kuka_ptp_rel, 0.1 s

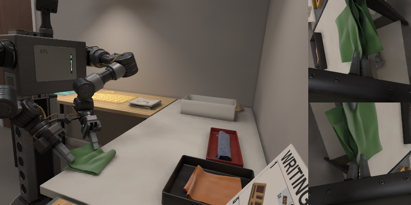R joints 59 53 -76 123 -44 -41 26, 529 -208 805, 59 35 -73, 73 15 67, 4. L joints 89 -9 -116 103 -64 -55 90, 516 -84 798, 69 -26 -67, -63 23 -74, 3. Torso joints 654. Base. Camera 1117 -581 1161, -54 81 -22, 82 57 5

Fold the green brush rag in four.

R: PTP_REL {A1 -0.10, A2 0.23, A3 0.04, A4 0.07, A5 0.15, A6 0.10, A7 -0.18}
R: GRIP(0.0)
